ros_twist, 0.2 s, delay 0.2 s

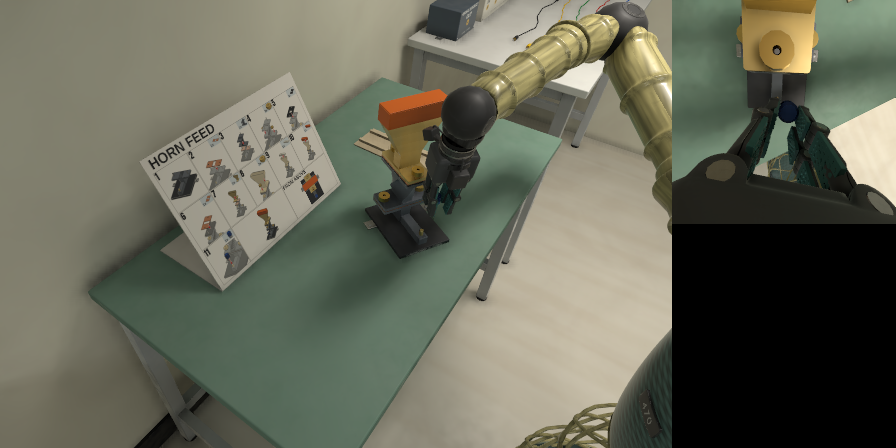R 503 -386 143, 5 -16 -99, -94 -34 1, 22. Base. Camera 597 354 781, 11 -70 -70, -99 -17 1

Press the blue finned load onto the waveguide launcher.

twist: {linear: {x: 0.001, y: 0.001, z: -0.013}, angular: {x: 0.00, y: 0.00, z: 0.00}}
gripper: {position: 0.013}
cmd_vel: {linear: {x: 0.000, y: 0.000}, angular: {z: 0.00}}
